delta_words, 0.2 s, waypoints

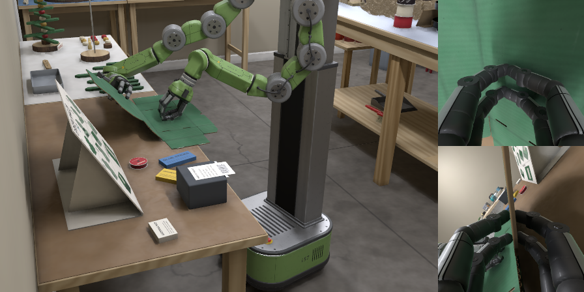R -365 654 1841, 34 2 -94, -61 77 -20, 0, tips 19 -7 146, 18 9 145, -18 12 149, -18 -5 145. L -198 721 1797, -54 82 -20, 77 57 30, 0, tips 18 1 143, 18 -7 147, -18 -10 149, -18 -3 143. Base. Camera 1574, 0 42 91, 100 -1 0

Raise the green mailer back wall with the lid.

R left 4 down 2 away 12 tipaway 4 cw 3 tipleft 1 close 1t500501499i500500499m500499499r500500500 L down 9 near 2 tipaway 1 tipright 5t500476483i500544466m500549462r500467471
